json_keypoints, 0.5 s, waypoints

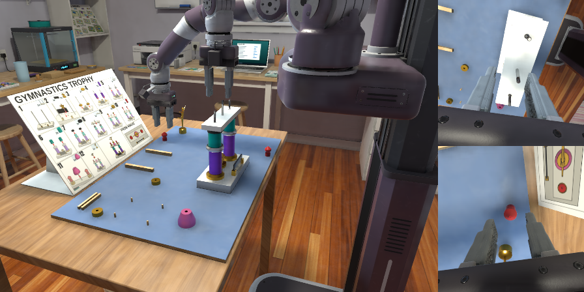R 601 -187 76, 0 0 -100, 100 -1 0, 42. L 323 -16 258, 1 -1 -100, -100 -4 -1, 43. Base. Camera 40 790 471, 30 -86 -40, -94 -33 0
{"right": {"points": [601.5, -187.1, 195.9, 569.8, -186.6, 76.0, 632.3, -187.2, 75.8]}, "left": {"points": [322.2, -15.1, 377.6, 291.6, -17.1, 257.3, 354.6, -14.7, 257.8]}, "base": [0.0, 0.0, 0.000]}

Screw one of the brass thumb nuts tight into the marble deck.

{"right": {"points": [602.1, -186.9, 195.4, 570.4, -186.6, 75.6, 632.9, -187.2, 75.3]}, "left": {"points": [413.3, 63.3, 351.9, 383.9, 53.5, 231.9, 442.8, 72.0, 231.9]}, "base": [0.0, -0.1, 0.000]}
